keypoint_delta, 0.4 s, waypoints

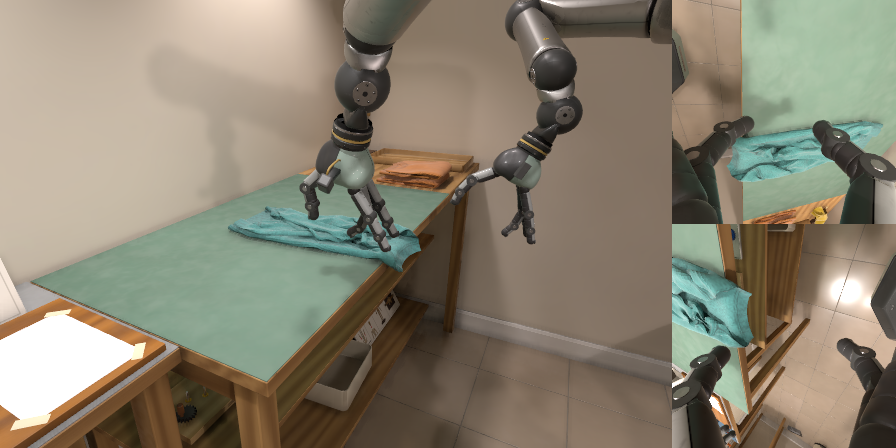R 304 295 806, -49 87 6, 83 48 -27, 104, tips 0 -62 146, 23 102 129, 0 59 147, -23 102 129. L -8 247 653, -19 95 26, -88 -28 38, 56, tips 0 37 145, 23 -103 129, 0 -36 147, -23 -102 130. Base. Camera 1207, 0 36 93, 100 1 0

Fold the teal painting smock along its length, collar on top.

R505523518500480493437476497t500511499i500500500m500482499r500500500 L575527490476466535470497528t500502500i500500500m500499500r500499500 B500500500
